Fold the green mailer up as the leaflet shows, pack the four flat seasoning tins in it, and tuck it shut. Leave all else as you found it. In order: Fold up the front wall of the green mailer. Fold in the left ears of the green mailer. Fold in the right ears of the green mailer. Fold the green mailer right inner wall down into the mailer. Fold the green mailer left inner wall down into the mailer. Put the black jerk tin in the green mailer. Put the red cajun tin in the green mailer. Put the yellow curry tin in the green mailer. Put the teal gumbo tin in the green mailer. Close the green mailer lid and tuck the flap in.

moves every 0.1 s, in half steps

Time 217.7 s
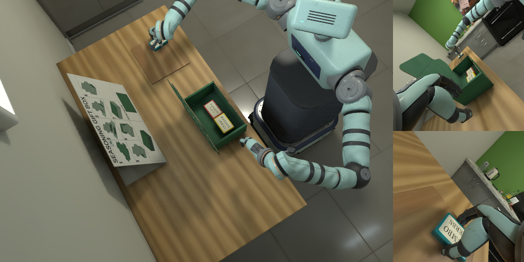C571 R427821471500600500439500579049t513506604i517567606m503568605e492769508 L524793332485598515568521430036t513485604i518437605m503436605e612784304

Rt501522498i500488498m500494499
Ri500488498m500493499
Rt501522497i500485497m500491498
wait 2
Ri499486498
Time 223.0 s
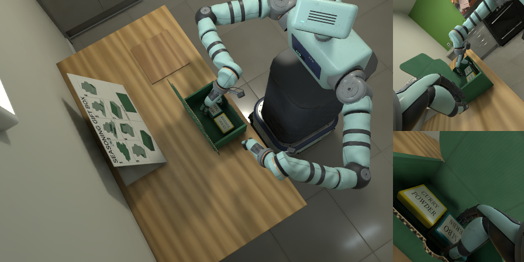C571 R490818384500600500416500446065t512499605i517576606m503576606e487779468 L525793331485598515568521430003t513469604i518454604m503453605e612784304

Rt501501500 Lt501492497i500505498m500503499
R503482502 Lt499504502i500496501m500498501
R503456502t500501500 Lt499503501i500497501
R506430502
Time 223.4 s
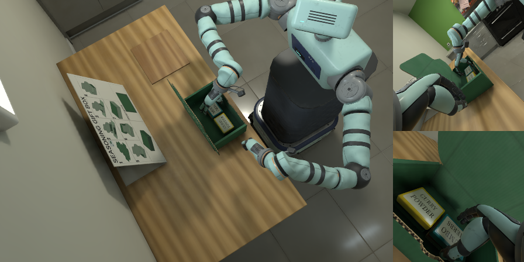C571 R490814384500600500416500446066t513500605i517579605m503579605e487776468 L525793331485598515568521430002t513468604i518454605m503453605e612784304

R506410499
R497418513498492503500e501470511
R486446534492478507500
R476470553490470510500 L483498522497502498500
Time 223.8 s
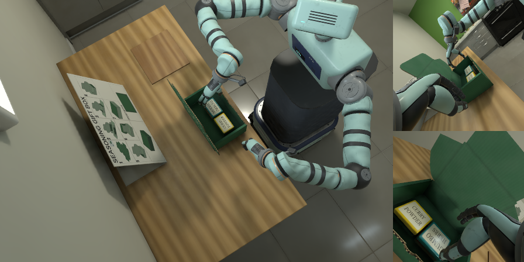C571 R490799385498600498418498442067t513499605i517579605m503579605e487769473 L525793331485598515568521430005t512469604i518452605m503452605e612784304

R473476560487468513500 L449498554493506492500
R470480560485466509500 L429500574490508490500
R466480560485466506500 L425500576487508490500
R461478559483472502500 L426498574486508492500
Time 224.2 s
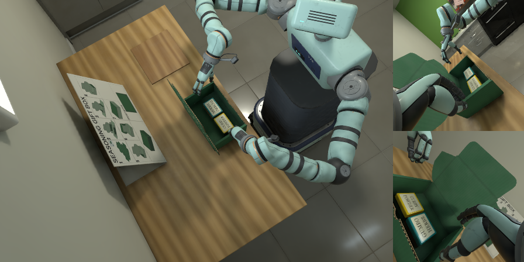C571 R483794397493599487436485424067t513499605i517579605m503579605e487776494 L513794343492599510566513426005t512469604i518452605m503452605e593782308

R454476555479480491500 L431498575486510492500
R448480546478488480500 L431506575491508493500
R448488533479498471500 L427514573492504497500
R451494523482504468500 L426526564494502498500
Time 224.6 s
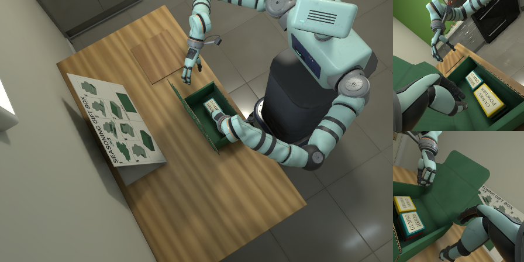C571 R473790408504596471445478420067t513499605i517579605m503579605e492780509 L498796359499600502561502421005t512469604i518452605m503452605e573779320

R456494517485508468500 L427538554
R462496513488510467500 L443558539
R464496510488510467500 L472582519
R465496508486510469500 L493590505
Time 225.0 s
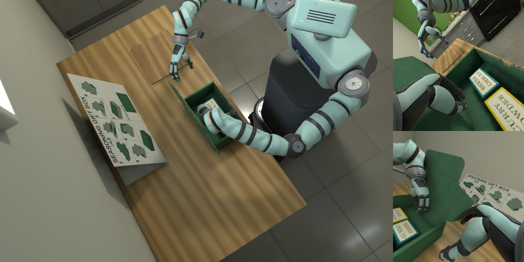C571 R462789412529586458434486426067t513499605i517579605m503579605e492783510 L483810369501600500561499421005t512469604i518452605m503452605e563785330

R466496511486510469500 L503580500500500503500
R464498513486512466500 L504562498
R466498511486512466500 L503540500
R466498511488510467500 L503522500
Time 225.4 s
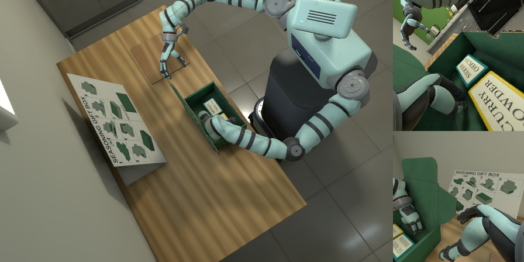C571 R455789414545571446426496433067t513499605i517579605m503579605e492786509 L483823369500600500561500421005t512470604i518453605m503452605e564793330

R463498509488510467500
R456500501486510469500 L501514498
R450502489486510469500 Lt501500500
R444502468490510474500
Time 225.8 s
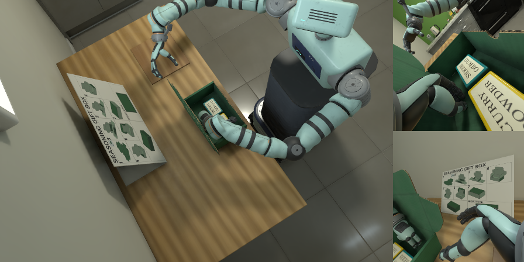C571 R445788414556552436422509438067t513499605i517579605m503579605e490789503 L483823370500600500561500421005t512470604i518453605m503452605e564793330

R437504440494506485500
R452504422498504493500 Lt502499501i500499501
R479504417 Li500499500
R504502424 Lt501495499i500503499m500502500
